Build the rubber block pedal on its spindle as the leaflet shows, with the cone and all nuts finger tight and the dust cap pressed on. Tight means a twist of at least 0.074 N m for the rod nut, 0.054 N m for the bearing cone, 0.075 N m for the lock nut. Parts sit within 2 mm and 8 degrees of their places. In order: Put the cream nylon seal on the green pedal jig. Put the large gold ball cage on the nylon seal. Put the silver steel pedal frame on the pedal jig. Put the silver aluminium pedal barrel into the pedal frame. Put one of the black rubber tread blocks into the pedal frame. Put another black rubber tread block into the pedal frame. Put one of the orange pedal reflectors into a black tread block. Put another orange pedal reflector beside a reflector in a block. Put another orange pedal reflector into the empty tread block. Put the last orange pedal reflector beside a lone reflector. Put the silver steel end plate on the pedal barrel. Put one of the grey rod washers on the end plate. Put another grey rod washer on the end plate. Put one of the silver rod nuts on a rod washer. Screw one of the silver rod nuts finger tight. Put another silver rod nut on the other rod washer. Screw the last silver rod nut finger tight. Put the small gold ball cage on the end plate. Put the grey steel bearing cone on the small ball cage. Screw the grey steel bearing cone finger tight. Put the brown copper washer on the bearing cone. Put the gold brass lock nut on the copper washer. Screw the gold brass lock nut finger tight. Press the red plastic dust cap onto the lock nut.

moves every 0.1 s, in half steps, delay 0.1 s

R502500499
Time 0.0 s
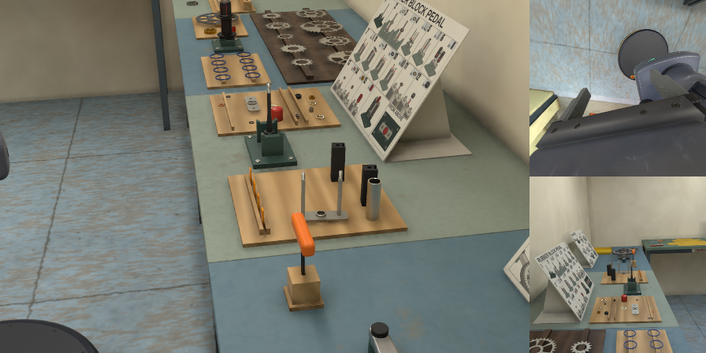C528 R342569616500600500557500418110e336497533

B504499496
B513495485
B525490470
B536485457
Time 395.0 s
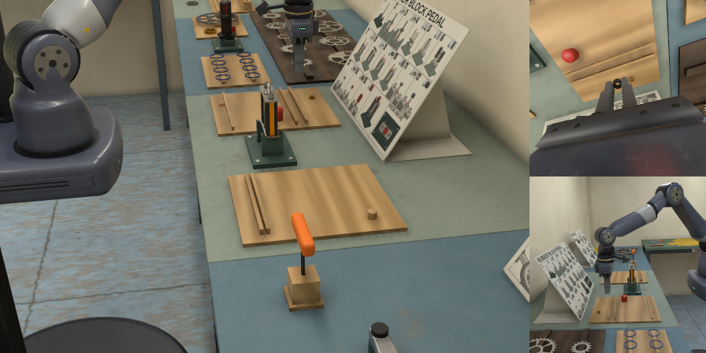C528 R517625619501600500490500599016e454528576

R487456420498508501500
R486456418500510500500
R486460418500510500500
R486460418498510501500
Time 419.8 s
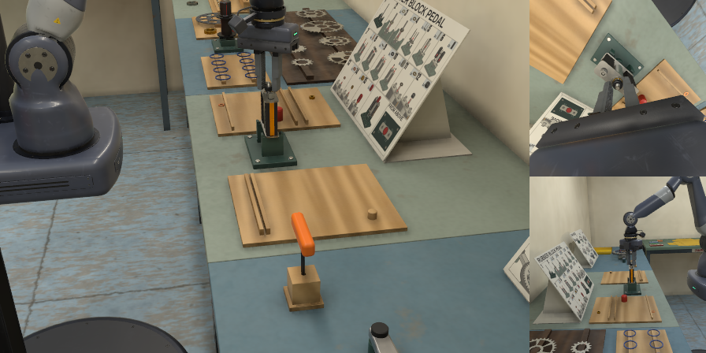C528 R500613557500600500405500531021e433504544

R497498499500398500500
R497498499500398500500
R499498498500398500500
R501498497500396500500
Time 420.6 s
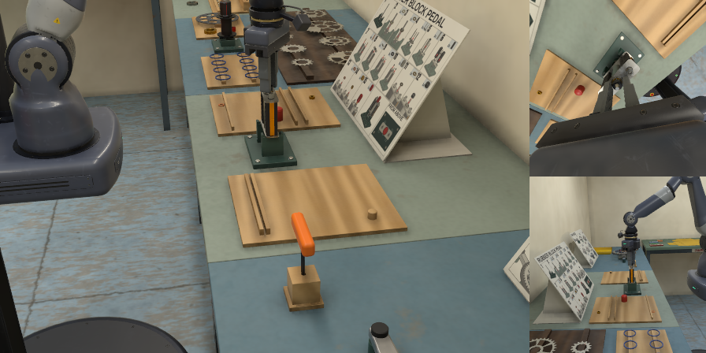C528 R500613557500600500468500405021e433504544

R499498498500396500500
R501498497500398500500
R499500498500398500500
R500500500500398500500
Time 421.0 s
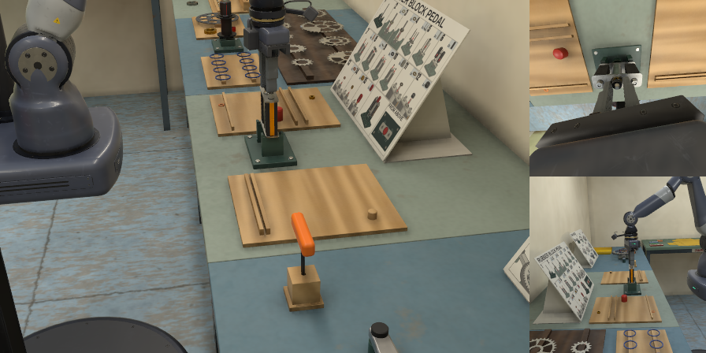C528 R500613557500600500545500411021e433504544

R500500500500398500500
R499500498500396500500
R497498499500396500500
R499498498500398500500
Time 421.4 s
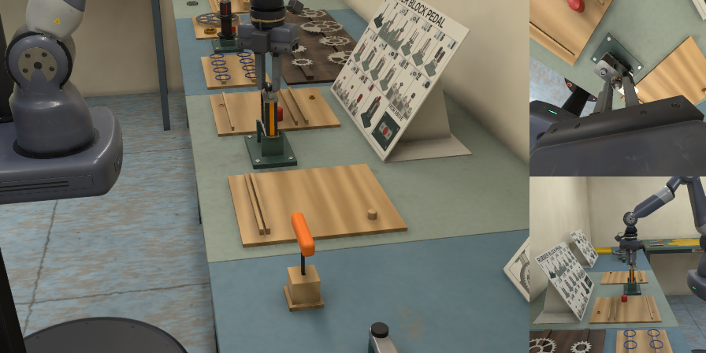C528 R500613557500600500595500469021e433504544

R499498498500398500500
R499500498500396500500
R499500498500396500500
R500500500500398500500
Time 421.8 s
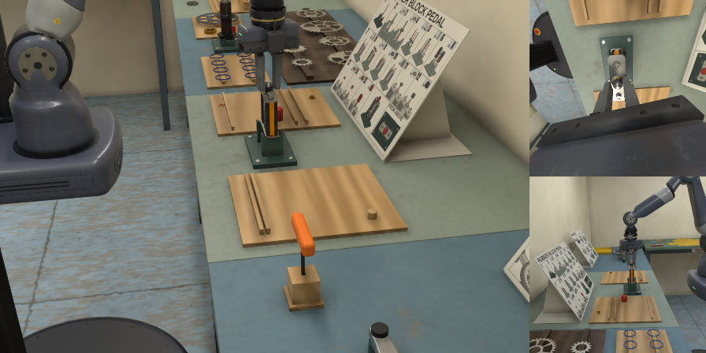C528 R500613557500600500589500545021e433504544

R498500501502402499500
R497500499502418499500
R499498498500442500500
R499498498500468500500
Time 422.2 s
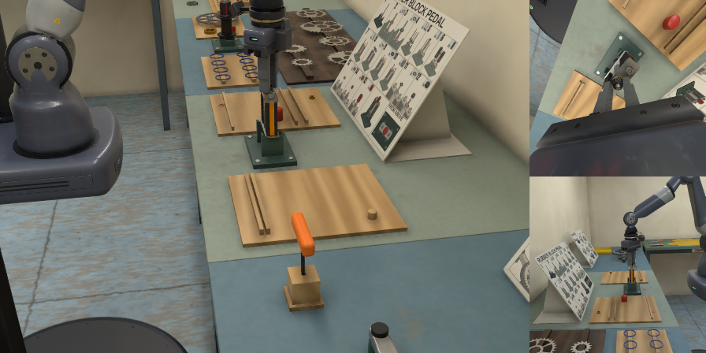C528 R500613557500600500542500591021e433504544

hold
hold
hold
R499498498499500498495
hold
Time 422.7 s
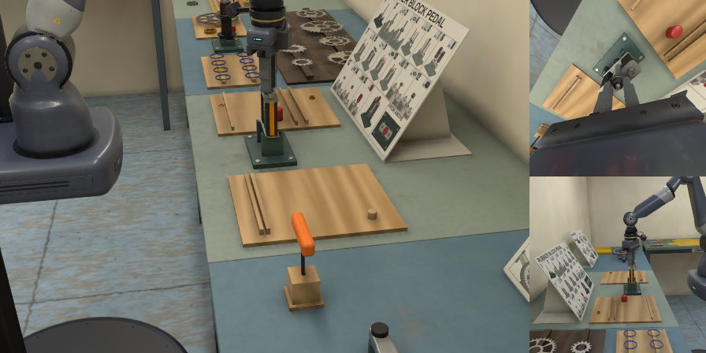C528 R500613557500600500534500594021e433504544

R500498500500500500495
R499498498500500500495
hold
R499498498500500500495
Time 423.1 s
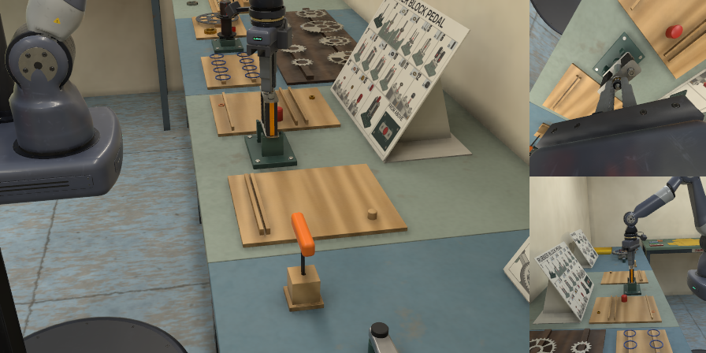C528 R500613557500600500534500594015e433504544

hold
hold
R499498498500524500500
R499500498500566500500
R499500498500594500500
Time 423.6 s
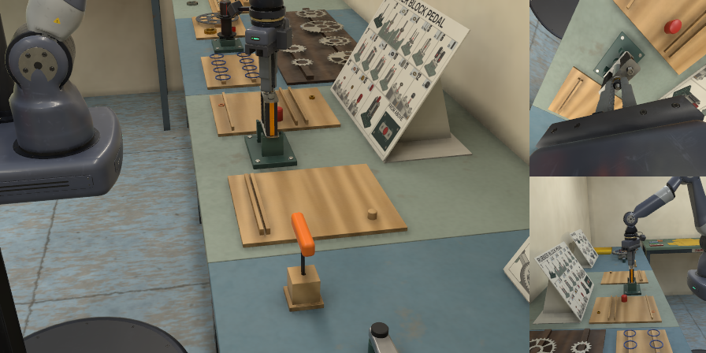C528 R500613557500600500547500588015e433504544

R499500498500602500500
R499500498500578500500
R499500498500538500500
hold
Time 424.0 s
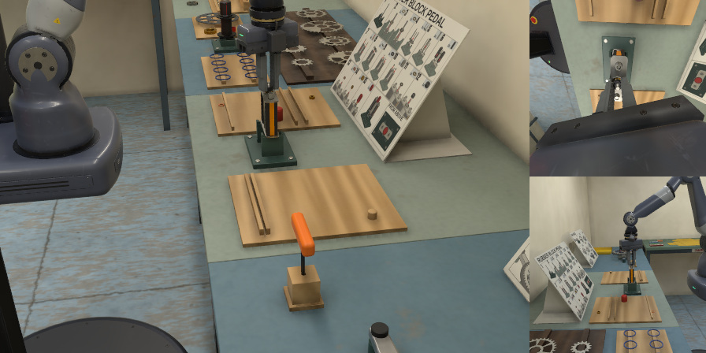C528 R500613557500600500590500544015e433504544

hold
R499498498500520500500
R498498497500546500500
R498498497500572500500
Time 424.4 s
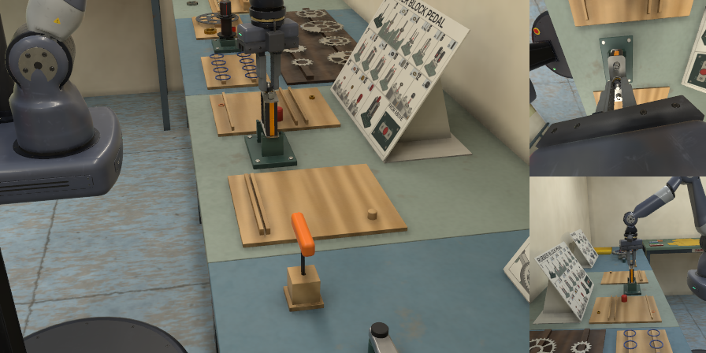C528 R500613557500600500593500537015e433504544

R498498497500592500500
R498498497500602500500
R498498497500604500500
R498498497500604500500
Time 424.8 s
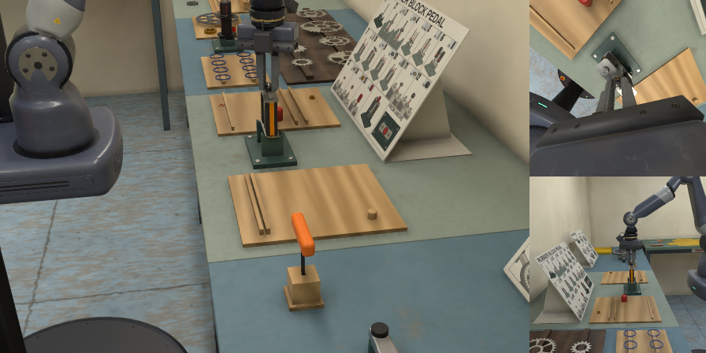C528 R500613557500600500593500464015e433504544

R497498495500604500500
R498498497500604500500
R498498497500602500500
R498498497500604500500
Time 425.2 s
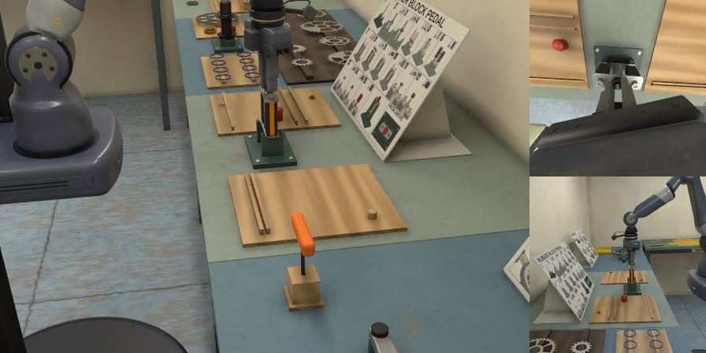C528 R500613557500600500540500409015e433504544

R498498497500604500500
R498498497500602500500
R498498497500604500500
R498498497500604500500
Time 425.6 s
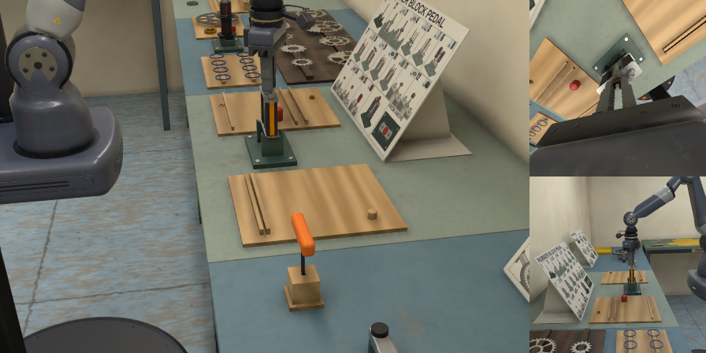C528 R500613557500600500464500407015e433504544

R496498498500604500500
R496498498500604500500
R496498498500602500500
R496498498500604500500
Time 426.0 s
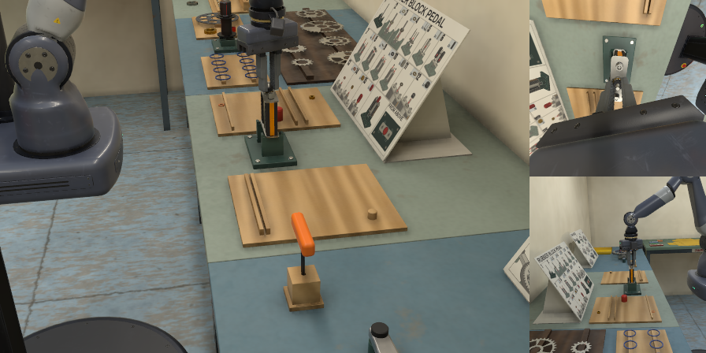C528 R500613557500600500409500460015e433504544

R496498498501604502500
R498498497501604502500
R498498497500604500500
R498498497500604500500
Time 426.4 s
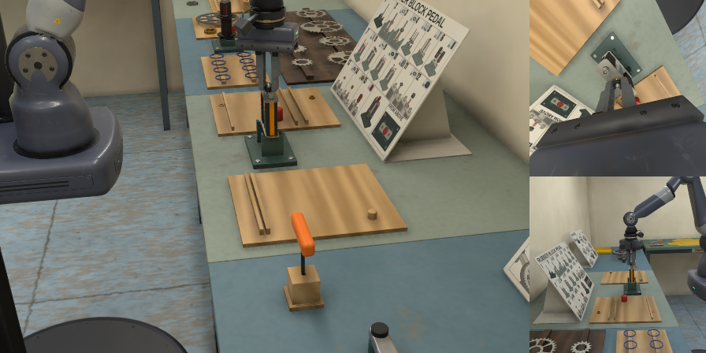C528 R500613557500600501407500537015e433504544

R497498499500598500500
R499498498498582501500
R499498498498560501500
R499498498500532500500
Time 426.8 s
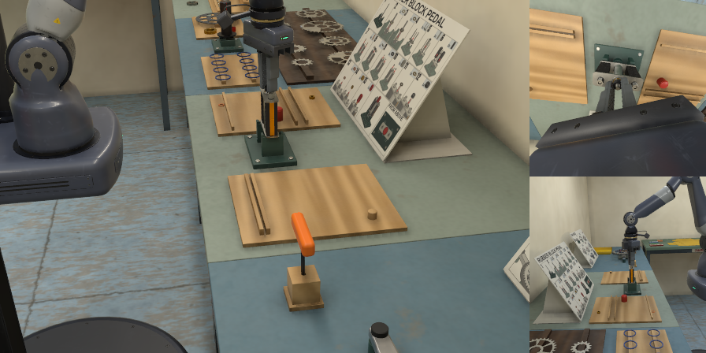C528 R500613557500600500450500587015e433504544

hold
hold
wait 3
R499496498500500500514
R499496498500500500506
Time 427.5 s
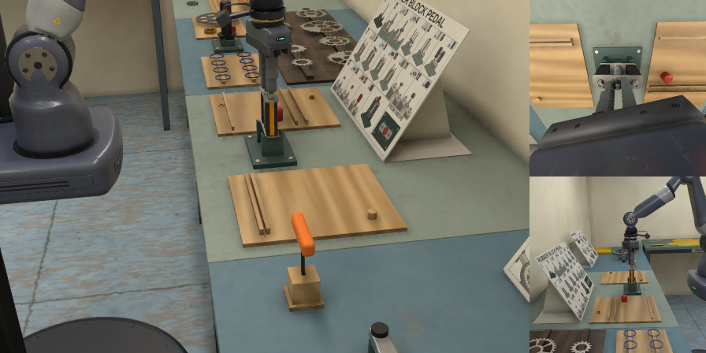C528 R500613557500600500458500591015e433504544

hold
hold
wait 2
R497500499500496500500
R497500499500478500500
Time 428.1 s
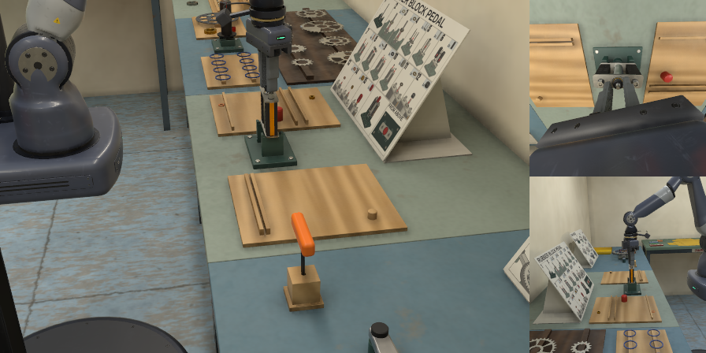C528 R500613557500600500458500591021e433504544

R499500498500456500500
R499500498500430500500
R499498498500410500500
R499498498500402500500
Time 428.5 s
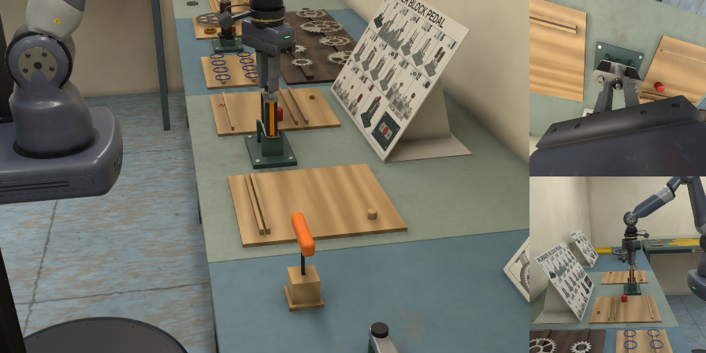C528 R500613557500600500431500572021e433504544

R499498498500400500500
R499500498500400500500
R498500501500400500500
R498500501500400500500
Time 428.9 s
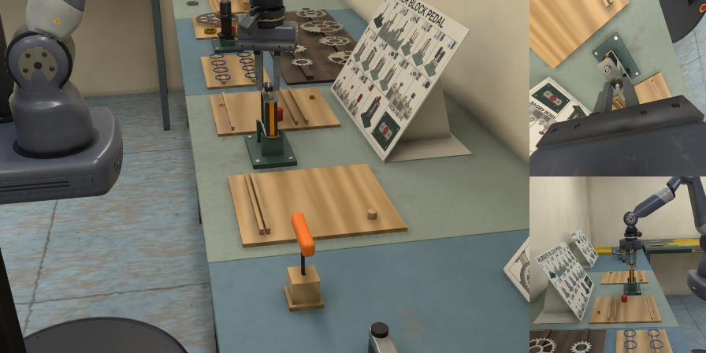C528 R500613557500600500400500505021e433504544

R497500499501398502500
R499498498501400502500
R501498497500398500500
R499498498500400500500
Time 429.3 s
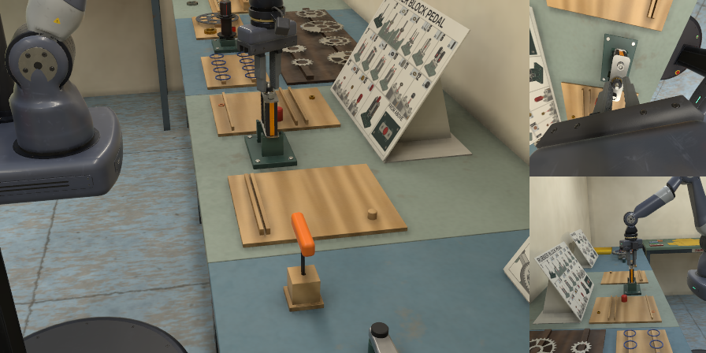C528 R499613557500600500425500434021e433504544

R499498498500400500500
R500498500500400500500
R499500498500400500500
R499500498500398500500
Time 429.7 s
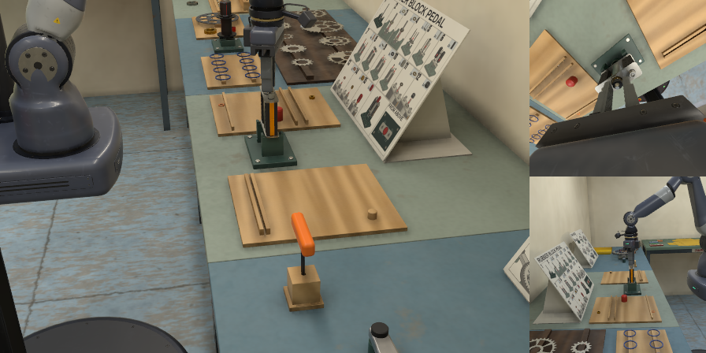C528 R500613557500600500491500400021e433504544

R499498498500398500500
R499498498500400500500
R497500499500400500500
R497500499500400500500
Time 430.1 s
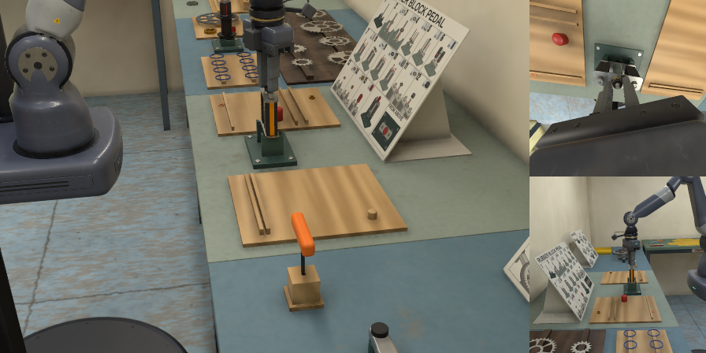C528 R500613557500600500564500423021e433504544

R497498499500398500500
R499498498500400500500
R499500498500400500500
R499500498500400500500
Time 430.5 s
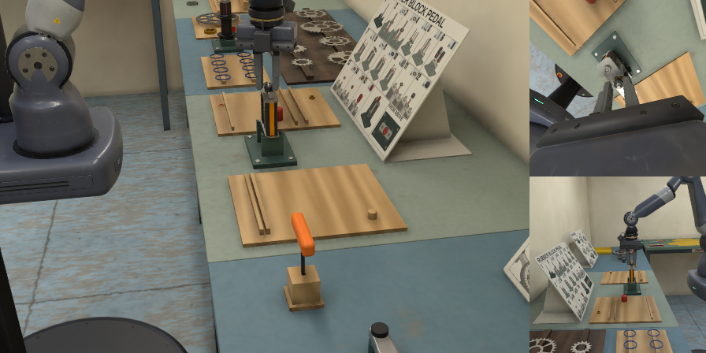C528 R499613557500600500599500488021e432504544

R499500498500400500500
R500498500500400500500
R500498500500398500500
R499498498500400500500
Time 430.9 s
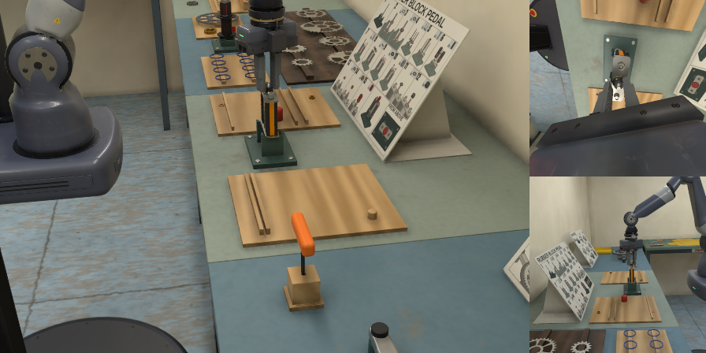C528 R499613557500600500580500561021e433504544

R499500498500404500500
R499500498500420500500
R499500498500444500500
R499498498500470500500
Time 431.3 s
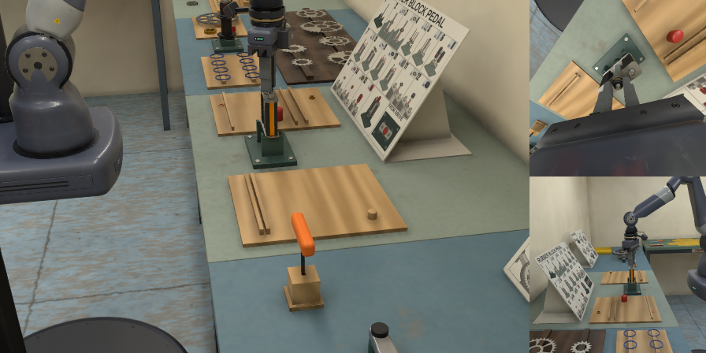C528 R500613557500600500528500596021e433504544

hold
hold
hold
hold
R499500498500500500495
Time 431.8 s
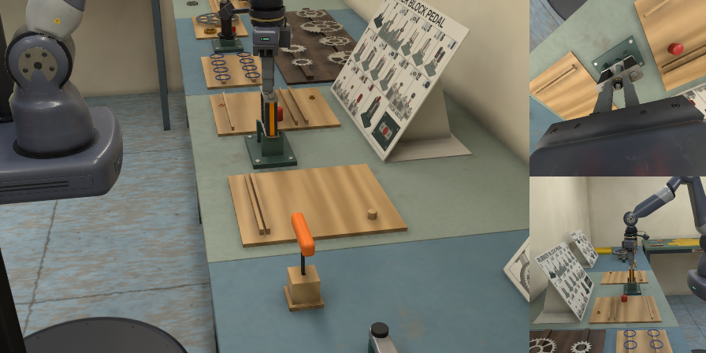C528 R500613557500600500509500600021e433504544

hold
hold
R499500498500500500495
hold
